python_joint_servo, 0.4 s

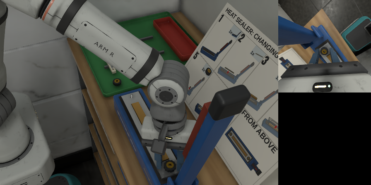R joints 44 15 108 -8 52 -90, 397 -358 91, -2 -14 -99, -78 62 -8, 35. Torso joints 380. Base. Camera 157 -687 717, 32 63 -70, 89 -46 -1
arm.servo_j([0.765, 0.270, 1.888, -0.143, 0.901, -1.577])
arm.gripper.move(0.035)
torso.move(0.380)
base.move(0.000, 0.000, 0.000)

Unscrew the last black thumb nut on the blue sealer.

arm.servo_j([0.768, 0.271, 1.887, -0.135, 0.903, -0.709])
